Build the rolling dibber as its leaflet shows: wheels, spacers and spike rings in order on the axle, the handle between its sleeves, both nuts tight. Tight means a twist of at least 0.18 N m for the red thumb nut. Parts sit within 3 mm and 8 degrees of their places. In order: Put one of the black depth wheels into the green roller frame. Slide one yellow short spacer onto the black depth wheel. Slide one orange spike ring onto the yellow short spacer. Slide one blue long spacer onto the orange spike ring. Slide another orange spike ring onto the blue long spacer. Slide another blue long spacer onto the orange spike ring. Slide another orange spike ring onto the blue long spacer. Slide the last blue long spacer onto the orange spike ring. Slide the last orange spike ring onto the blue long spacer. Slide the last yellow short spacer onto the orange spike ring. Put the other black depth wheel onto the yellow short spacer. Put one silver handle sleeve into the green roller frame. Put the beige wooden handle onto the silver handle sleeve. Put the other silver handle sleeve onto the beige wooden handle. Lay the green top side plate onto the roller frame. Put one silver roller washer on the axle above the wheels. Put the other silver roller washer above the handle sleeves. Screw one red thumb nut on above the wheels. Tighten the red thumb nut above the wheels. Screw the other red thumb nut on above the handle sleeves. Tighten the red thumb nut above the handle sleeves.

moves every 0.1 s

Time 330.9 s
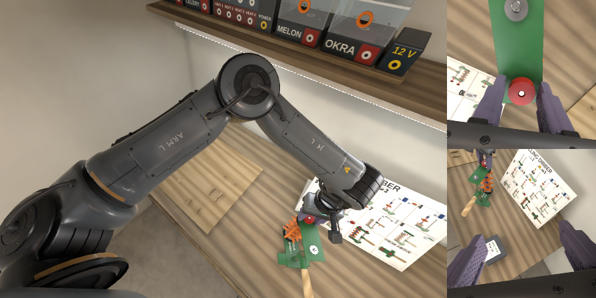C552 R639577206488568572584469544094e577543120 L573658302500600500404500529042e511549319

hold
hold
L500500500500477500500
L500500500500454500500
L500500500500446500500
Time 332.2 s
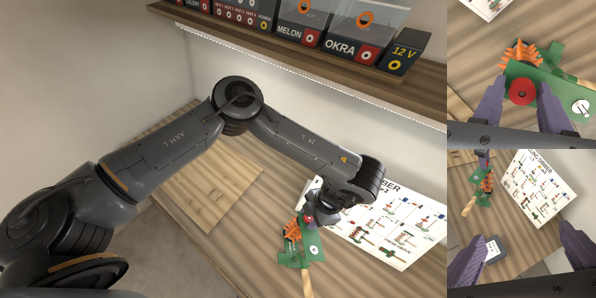C552 R639577206488568572584469544094e577543120 L573658303500600500525500403042e508564327

L501500499500446500500e501497498
L500501499500446500500
L499500500500446500500e500501500
L500500501500445500500e501495498
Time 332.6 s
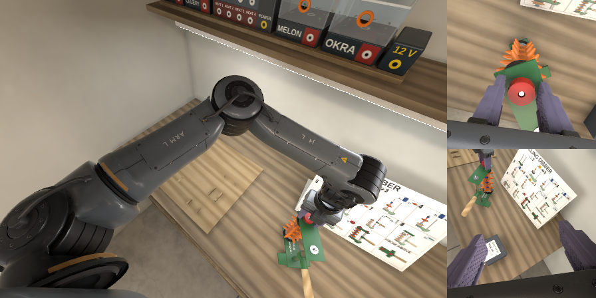C552 R639576206488568572584469544094e577542120 L572658303500600500583500444042e508564327

L501499500500446500500
L500500499500446501500e501501499
L499501500500446501500e501500499
L501500500500446500500e500499500
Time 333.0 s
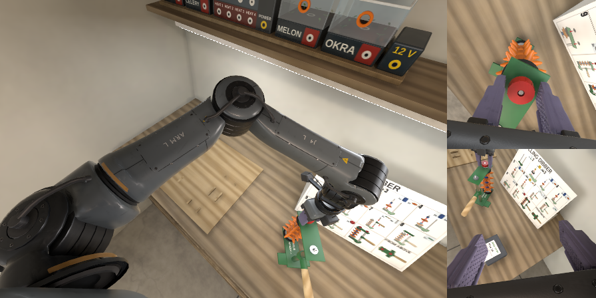C552 R639577206488568572584469544094e577543120 L572658302500600499594501534042e509564326

L500500501500445500500e500501500
L500499500500446500500e500499500
L499500500500446500500e500499500
L499500500500446500500e500499500
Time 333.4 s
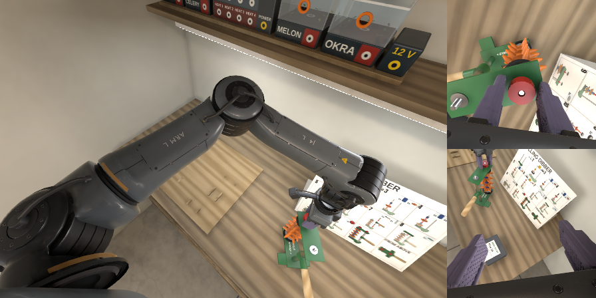C552 R639577206488568572584469544094e577543120 L572658301500600500538500592042e508564326

L499501500500446500500e500500500
L500500500500446500500e500501500
L500500500500449500500
L500500500500468500500
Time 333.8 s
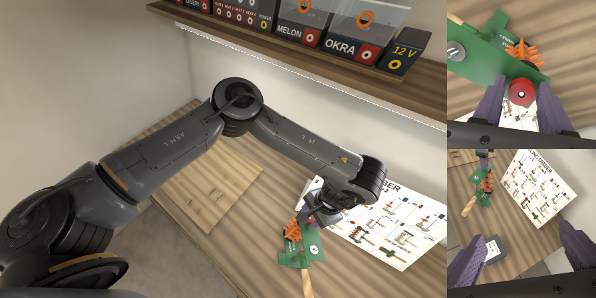C552 R639577206488568572584469544094e577543120 L573658301500600500464500593042e508565327

hold
hold
L500500500500500500476
hold
hold
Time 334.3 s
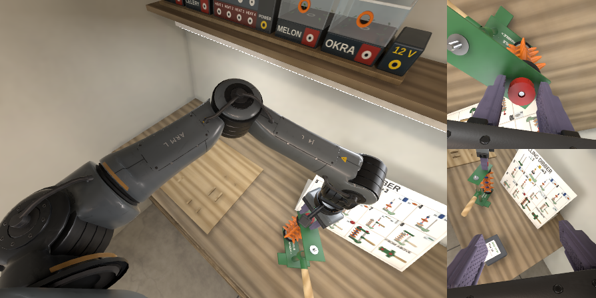C552 R639577206488568572584469544094e577543120 L573658301500600500460500592041e508566327

hold
hold
hold
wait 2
L500500500500524500500e501493498
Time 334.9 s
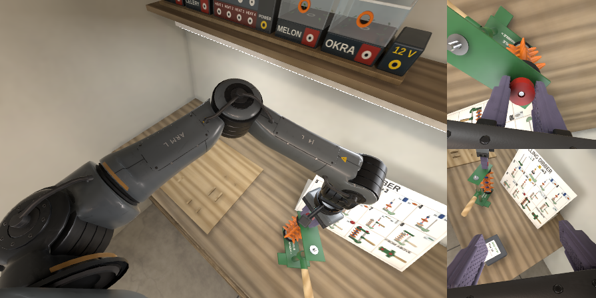C552 R639577206488568572584469544094e577543120 L573658301500600500465500594031e508566327

L500500500500547500500
L500500500500554500500e502486495
L500500500500554500500
L500500500500554500500e503486493
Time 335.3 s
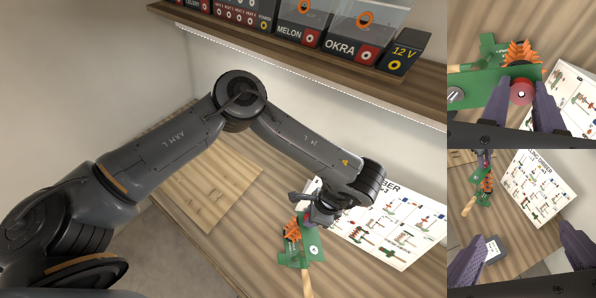C552 R639577206488568572584469544094e577543120 L572658302500600500545500589031e509560325

L501500500500554500500
L501500500500555500500e503484491
L501500500500555500500
L501500500500554500500e502492494
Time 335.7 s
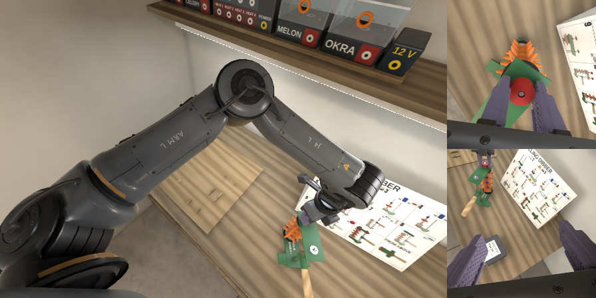C552 R639577206488568572584469544094e577543120 L572658302500600500596500526031e510554322

L501499500500554500500e501496497
L500499500500555500500e501500499
L500499500500554500500e500502501
L500499500500547500500
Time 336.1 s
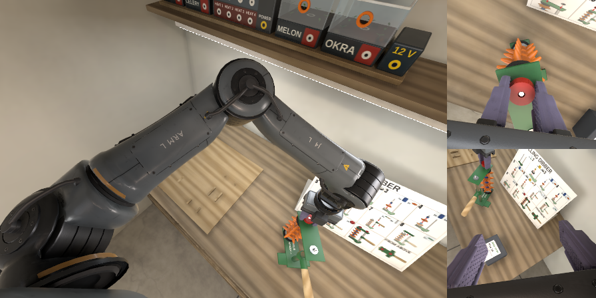C552 R639577206488568572584469544094e577543120 L572658303500600500585500448031e510553322

L500500500500539500500e501498498
L500499500500533500500e500502501
L500499500500528500500
L500499500500523500500e500499500
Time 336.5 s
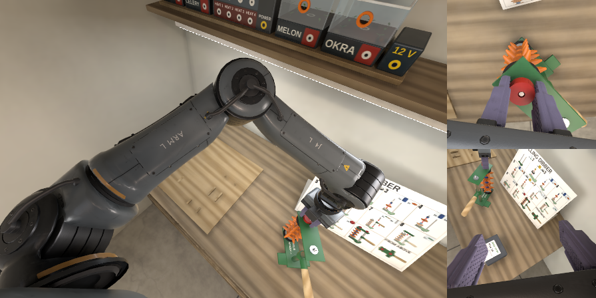C552 R639577206488568572584469544094e577543120 L573658303500600500552500414031e510553321

L500499500500520500500e500502501
L500499500500519500500
L500499500500518500500
L500500500500518500500
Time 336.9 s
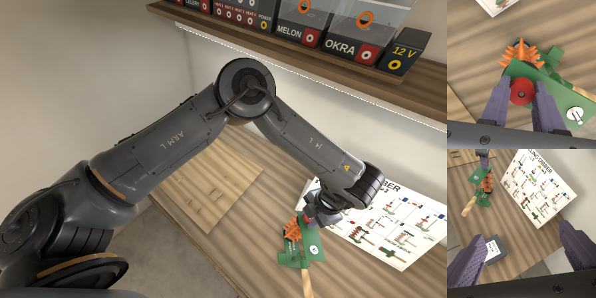C552 R639577206488568572584469544094e577543120 L573658303500600500525500403031e510552321

L500500500500518500500e500500500
L500500500500518500500e499504503
L500500500500518500500
L500500500500518500500
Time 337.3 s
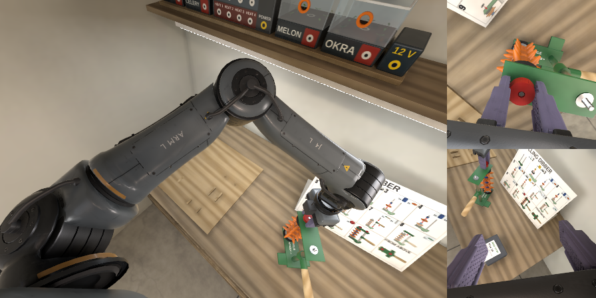C552 R639577206488568572584469544094e577543120 L573658303500600500497500400031e510553321

L500500500500518500500e500500500
L500500500500518500500e499504503
L500500500500518500500
L500500500500513500500
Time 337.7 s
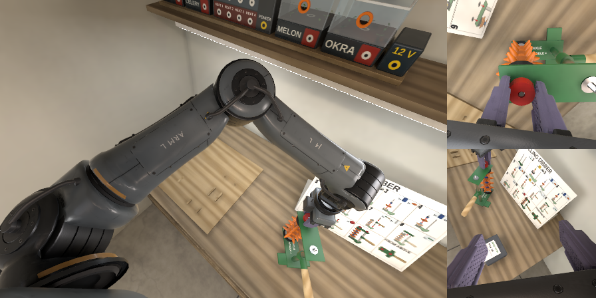C552 R639577206488568572584469544094e577543120 L573659303500600500474500403031e510553321

L500500500500509500500
L500500500500507500500
L500500500500506500500
L500500500500506500500
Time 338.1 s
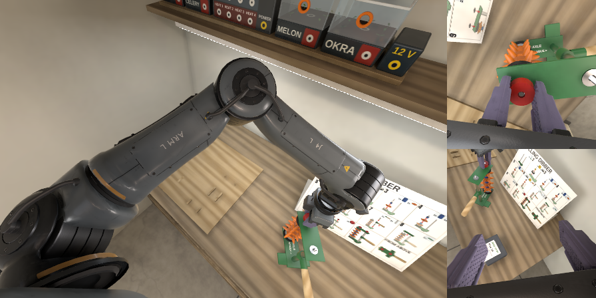C552 R639577206488568572584469544094e577543120 L573659302500600500463500407029e510552321

L500500500500507500500
L500500500500511500500e499502502
L500500500500516500500
L500500500500499500500
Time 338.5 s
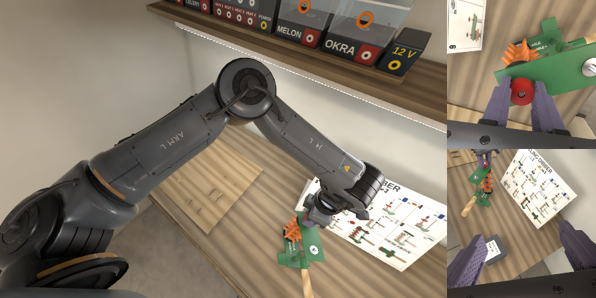C552 R639577206488568572584469544094e577543120 L573658302500600500449500414029e510552321

hold
hold
hold
hold
L500500500500503500500
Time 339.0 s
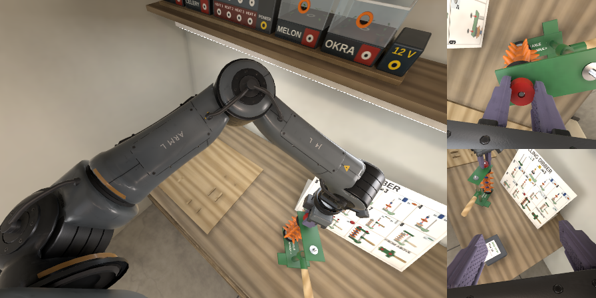C552 R639577206488568572584469544094e577543120 L573658302500600500454500411029e510553321

L500500500500507500500
L500501500500509500500e500502501
L500501500500509500500
L500501500500507500500
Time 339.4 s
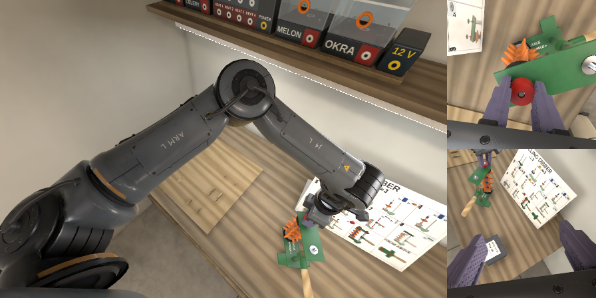C552 R639577206488568572584469544094e577543120 L573659302500600500445500417029e510553321

hold
hold
L500501500500501500519
hold
hold
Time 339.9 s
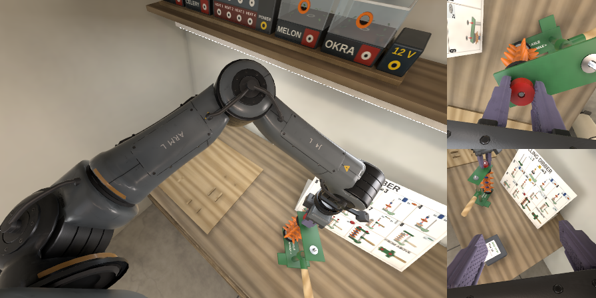C552 R639577206488568572584469544094e577543120 L573659302500600500444500417029e510553321

hold
L499497500
L496486502
L491475506500499500500
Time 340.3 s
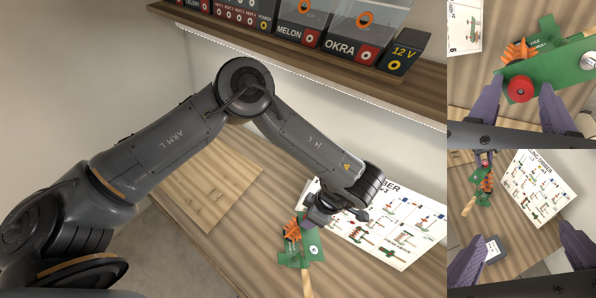C552 R639577206488569572584469544094e577543120 L573656303500600500443500418048e509551322

L479481511500492500500
L467494514500486500500
L459505517500483500500
L455511519500482500500
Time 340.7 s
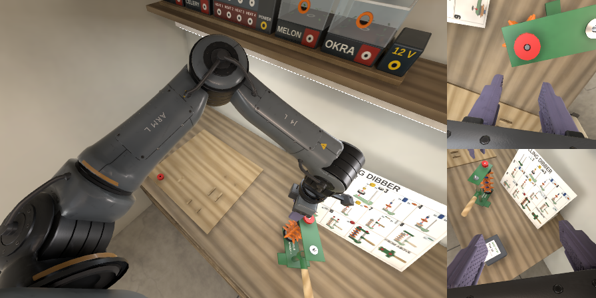C552 R639577206488568572584469544094e577543120 L562652307500600501456501410048e498548332

L453515520500481501500
L453516521500481501500
L453516521500482500500
L452517520500482500500e455521527
